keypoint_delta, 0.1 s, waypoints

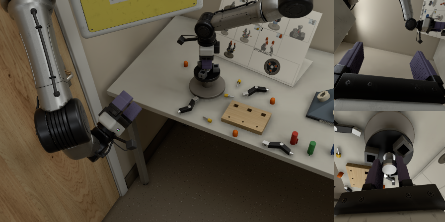R 73 967 1134, 0 100 0, 12 0 99, 28. L -180 810 787, 69 -37 62, 11 90 42, 94. Base. Camera 1100, -6 73 68, 100 9 0

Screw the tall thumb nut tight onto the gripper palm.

R500501500484501518514501483 L500500500 B500500500
